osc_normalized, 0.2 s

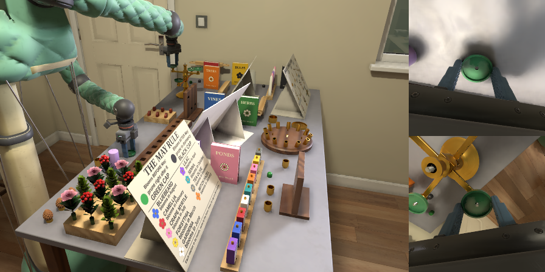R 896 217 203, 0 0 -100, -100 0 0, 52. L 265 -255 15, 0 0 -100, 86 50 0, 54. Base. Camera -334 -1381 750, 61 64 -47, 73 -69 0

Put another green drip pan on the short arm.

[0.002, 0.001, -0.016, 0.000, 0.000, 0.000, 0.20, 0.000, 0.000, 0.000, 0.000, 0.000, 0.000, 0.18, 0.000, 0.000, 0.000]
